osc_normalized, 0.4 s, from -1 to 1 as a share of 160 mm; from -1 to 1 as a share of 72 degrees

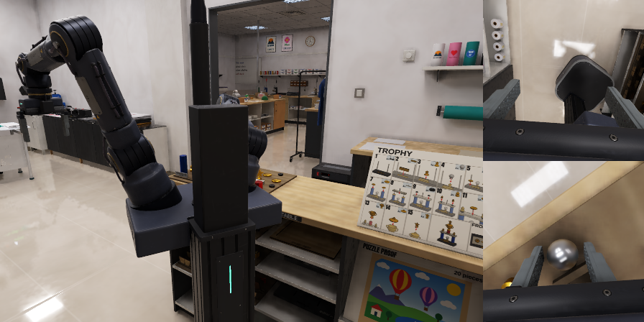R 700 -234 895, 17 0 -98, 0 -100 0, 51. L 278 440 1183, 0 0 -100, 50 -86 0, 110. Base. Camera -869 279 1361, 87 -42 -27, -44 -90 0

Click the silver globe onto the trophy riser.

[0.000, -0.001, 0.000, 0.006, -0.001, 0.000, 0.89, 0.000, 0.000, 0.000, 0.000, 0.000, 0.000, -1.00, 0.000, 0.000, 0.000]
